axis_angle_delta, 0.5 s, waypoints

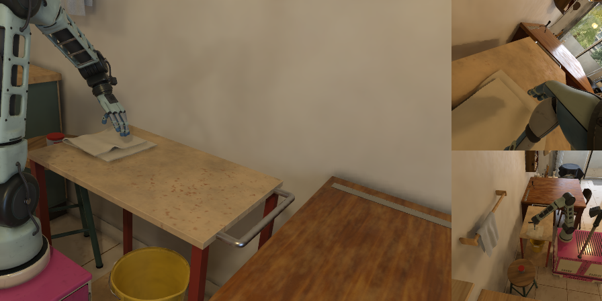R 692 22 867, 0 7 -100, 0 -100 -7, 81, tips 13 -17 100, 17 92 103, 3 96 102, -11 96 99, -23 91 84. Camera -99 -902 1304, 79 48 -38, 55 -83 10

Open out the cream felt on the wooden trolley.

position: 0.3 -1.2 -3.0; thumb: 0.1 0.0 0.0; index: 0.0 0.2 -0.2; middle: 0.0 0.0 0.0; ring: 0.0 0.0 0.0; little: -0.1 0.2 -0.2
